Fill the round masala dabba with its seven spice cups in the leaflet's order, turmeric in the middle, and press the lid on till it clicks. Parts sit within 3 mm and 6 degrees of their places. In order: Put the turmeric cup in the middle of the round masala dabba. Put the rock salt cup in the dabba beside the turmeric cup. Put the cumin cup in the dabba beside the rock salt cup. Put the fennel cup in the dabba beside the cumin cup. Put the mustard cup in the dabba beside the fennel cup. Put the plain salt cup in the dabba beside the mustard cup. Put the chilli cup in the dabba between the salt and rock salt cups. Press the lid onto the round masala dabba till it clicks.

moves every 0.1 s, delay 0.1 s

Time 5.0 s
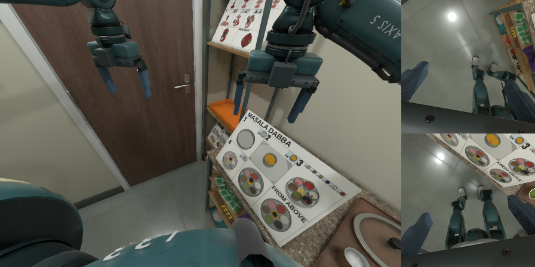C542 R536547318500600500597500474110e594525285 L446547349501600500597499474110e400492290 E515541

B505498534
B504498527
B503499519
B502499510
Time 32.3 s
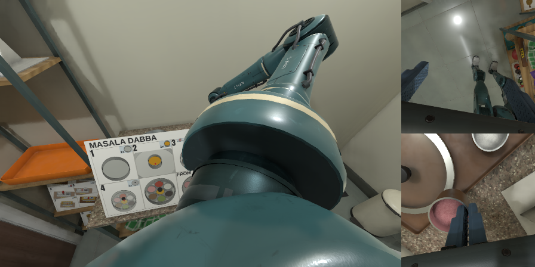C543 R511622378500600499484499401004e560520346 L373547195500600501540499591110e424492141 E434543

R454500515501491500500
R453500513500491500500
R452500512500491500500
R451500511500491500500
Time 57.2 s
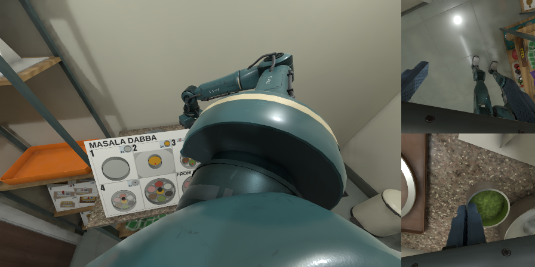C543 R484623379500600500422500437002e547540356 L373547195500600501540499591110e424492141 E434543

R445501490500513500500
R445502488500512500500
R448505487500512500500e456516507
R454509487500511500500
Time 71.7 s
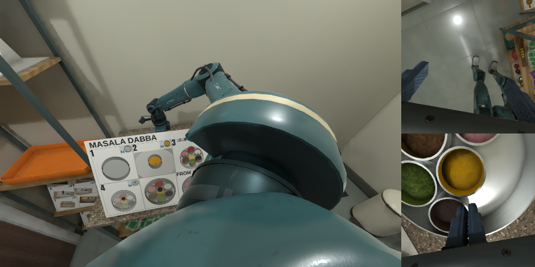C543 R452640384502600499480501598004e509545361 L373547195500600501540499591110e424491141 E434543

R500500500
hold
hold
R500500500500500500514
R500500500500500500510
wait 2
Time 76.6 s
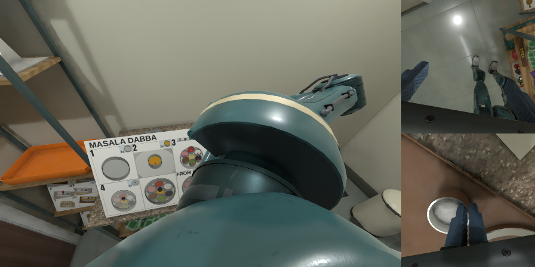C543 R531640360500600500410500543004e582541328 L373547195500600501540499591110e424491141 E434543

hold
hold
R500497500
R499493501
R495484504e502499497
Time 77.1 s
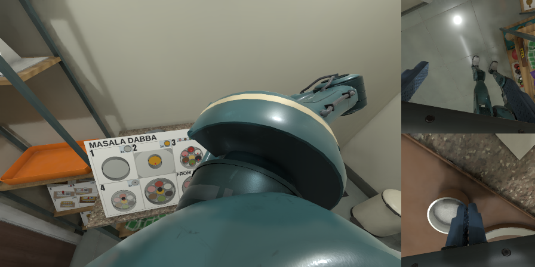C543 R530639360500600500410500543004e582541327 L373547195500600501540499591110e424491141 E434543

R490475509e501498499
R480469518500499500500e495499508
R471468526500498500500e486502519
R464475529500498500500e477505528
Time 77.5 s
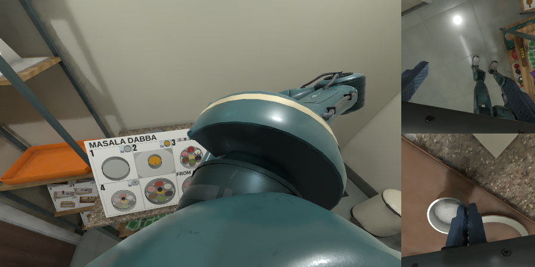C543 R523626367500600500409500542004e580541331 L373546195500600501540499591110e424491141 E434543

R461484530500498500500e472504532
R459493529500498500500e468502533
R458497527500498500500e463501533
R457499524501498500500e461500530
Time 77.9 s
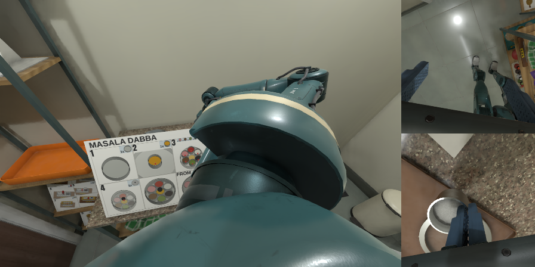C543 R506623379500600499408500539004e566542345 L373547195500600501540499591110e424491141 E434543

R456499522501498500500
R455499520501498500500
R455499519
R453499517501498500500
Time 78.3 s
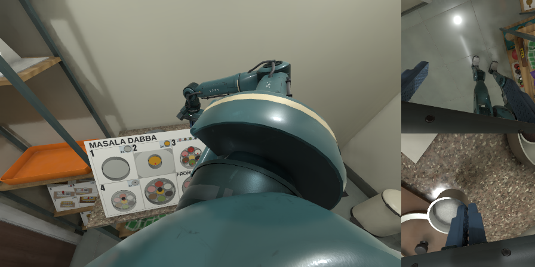C543 R486623388500600500407500537004e548541355 L373547195500600501540499591110e424491141 E434543

R453499514
R452499511500498500500
R452499509500498501500
R451501507501498501500e452499506
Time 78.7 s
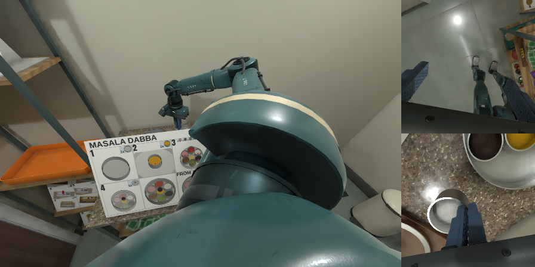C543 R466623393500600499406500534004e527541361 L373547195500600501540499591110e424491141 E434543

R452504505501498500500
R455507504501498500500
R462510502
R474508501501499500500
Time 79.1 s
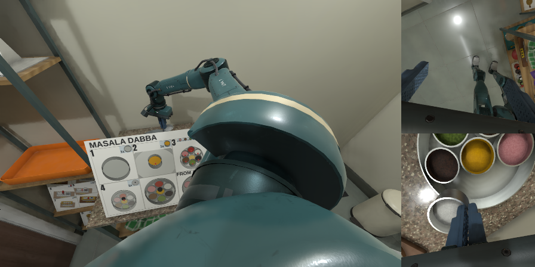C543 R447626395500600500405500532004e507543361 L373547195500600501540499591110e424491141 E434543

R486504500
hold
R499500500
hold
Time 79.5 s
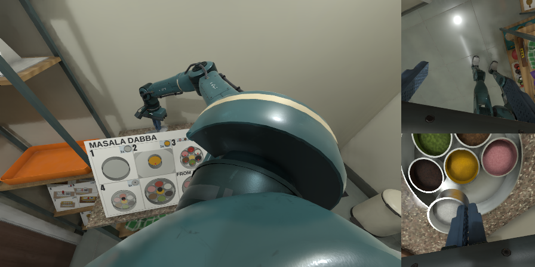C543 R443627394500600500405500531004e503544360 L373547195500600501540499591110e424491141 E434543

hold
R501501500499500500500
R502502499
R501505499499500500500
R501509500
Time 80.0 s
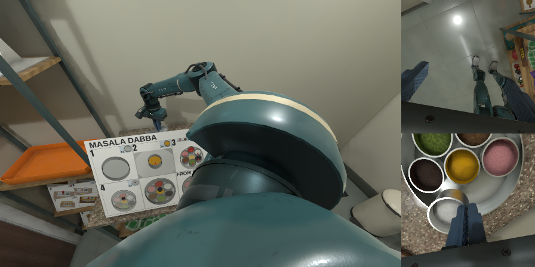C543 R444628394500600499405500531004e503545360 L373547195500600501540499591110e424491141 E434543

R500514500
R500518500
R499520500
R500519500
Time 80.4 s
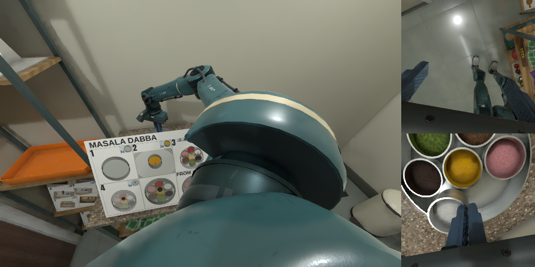C543 R444634394500600499405501531004e500548359 L373547195500600501540499591110e424491141 E434543

R500516500
R500511500
R500507500
hold
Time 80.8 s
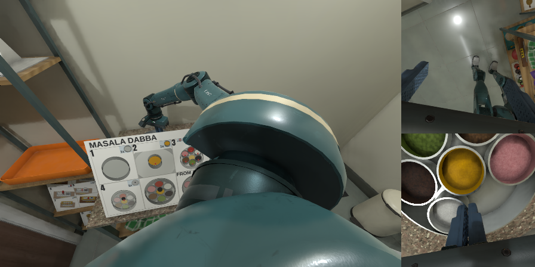C543 R444641394500600499405501531004e499551358 L373547195500600501540499591110e424491141 E434543

R500501500
hold
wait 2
R500500500500500500515
R500500500500500500510
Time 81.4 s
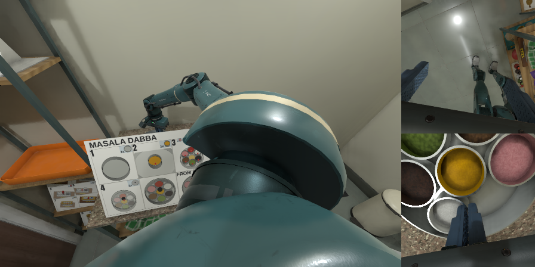C543 R444641394500600499405501531004e498551358 L373547195500600501540499591110e424491141 E434543

hold
hold
hold
R500497500
R500493500501500500500
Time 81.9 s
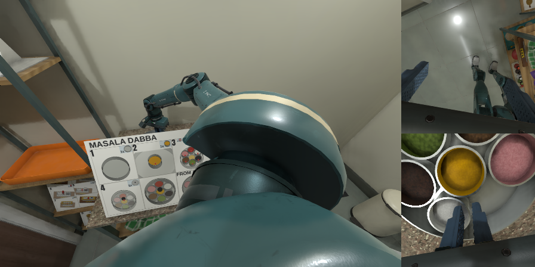C543 R444641394500600499405501531014e499551358 L373547195500600501540499591110e424491141 E434543

R502483500501499500500
R505476499501498500510
R516476498500494500500
R527481496499490500500
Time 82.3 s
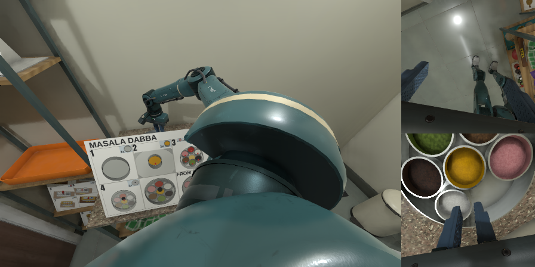C543 R447632394500600500404500527024e506546360 L373547195500600501540499591110e424491141 E434543

R538490495499485500500
R545497494500482500500
R549500493500481500500
R549500493500481499500
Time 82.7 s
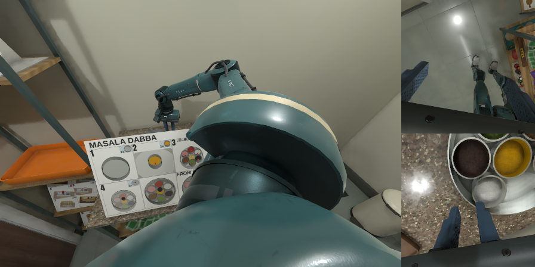C543 R465629391500600500400500503024e525543361 L373547195500600501540499591110e424491141 E434543

R549501493500481499500
R549501492499481500500
R549501492499481500500
R549500493500481500500
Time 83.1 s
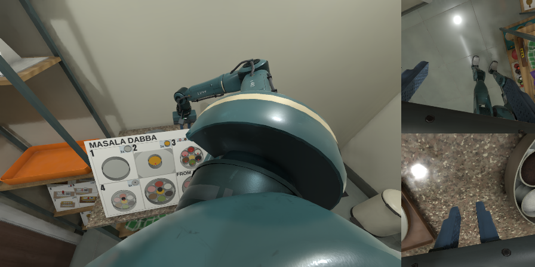C543 R486629388500600500403500474024e545541357 L373547195500600501540499591110e424492141 E434543

R549501493500481499500e539498482
R549501493500481499500e538500479
R548501493499481500500e537501476
R549500493499481500500
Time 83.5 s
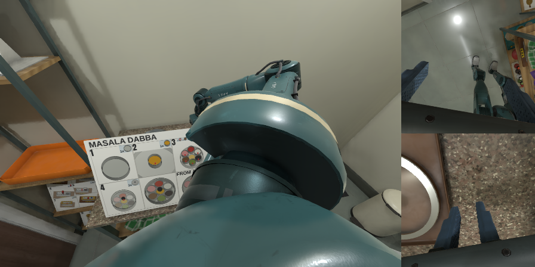C543 R507629385500600500415500448024e562541348 L373546195500600501540499591110e424491141 E434543

R549501493500481500500
R549501493500480499500
R549500493500480500500e528496474
R549500493500481500500e526498472
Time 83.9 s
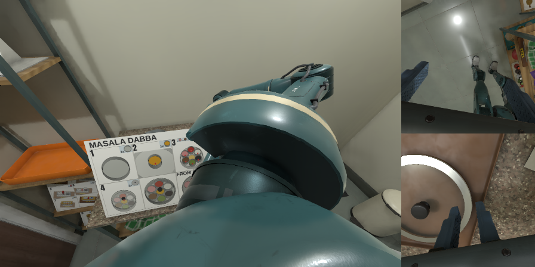C543 R528629382500600500433500426024e575539337 L373547195500600501540499591110e424491141 E434543

R549501493500481500500e523498472
R549501493500481500500e520495473
R549500493500481499500e517496475
R549500493500480499500e516497474
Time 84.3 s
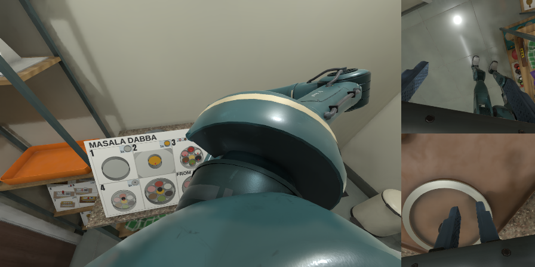C543 R548629379500600500456500410024e584538325 L373547195500600501540499591110e424491141 E434543

R549501493500480500500
R549501493500481500500
R549501493500481500500e510499479
R549502493500481500500e509504480
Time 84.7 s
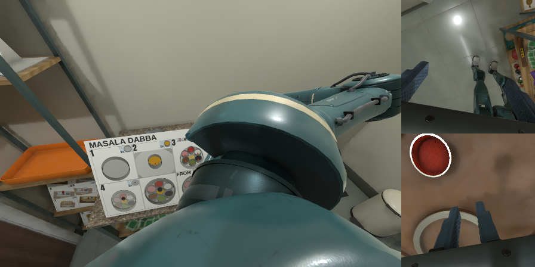C543 R569629376500600500483500401024e589537315 L373547195500600501540499591110e424491141 E434543

R545505494500482499500e507506483
R538507495500484499500
R526506496500489500500
R514505498500494500500
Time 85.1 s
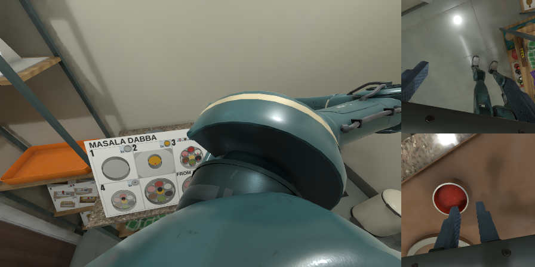C543 R585632374500600499506499400024e591540310 L373547195500600501540499591110e424491141 E434543

hold
R501500500
hold
hold
R500501501
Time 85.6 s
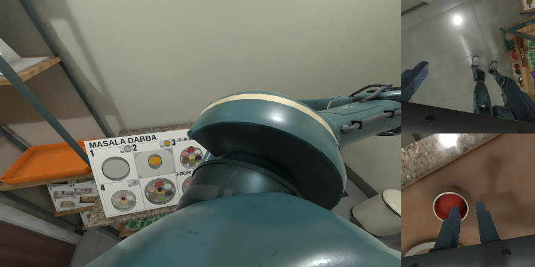C543 R587632374500600500508500400024e591540310 L373547195500600501540499591110e424491141 E434543

R499504502
R498508502
R498512502
R499514501501500500500
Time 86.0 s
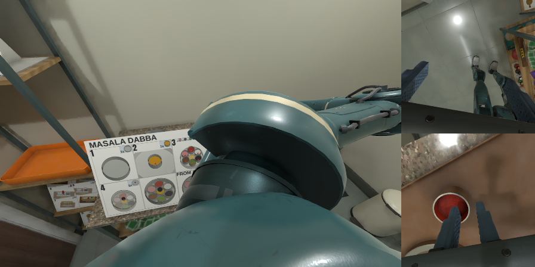C543 R586635374500600499507499400024e591542311 L373547195500600501540499591110e424491141 E434543

R499514501
R500510500
R500506500
hold
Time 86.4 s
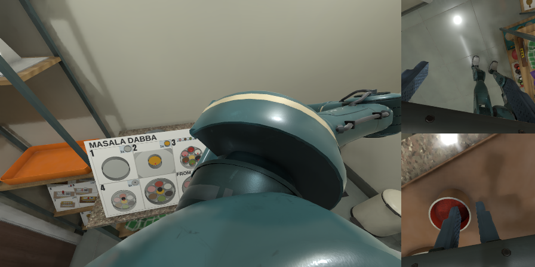C543 R586640375500600500507500400024e590544312 L373547195500600501540499591110e424491141 E434543

hold
R500499500500500500476
hold
R500500500
